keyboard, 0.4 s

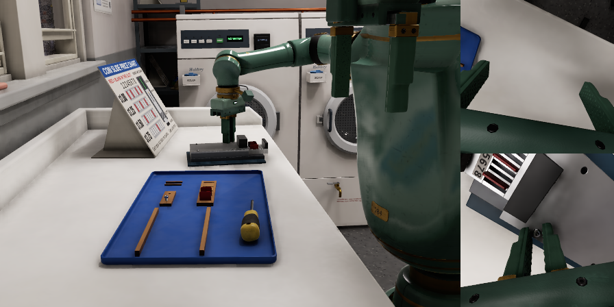R -9 304 1362, 0 100 -1, -58 0 -81, 14. L 150 69 531, 0 100 0, 25 0 -97, 110. Base. Camera 355, 0 25 97, 100 2 0

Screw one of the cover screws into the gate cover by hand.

R> f1 x6
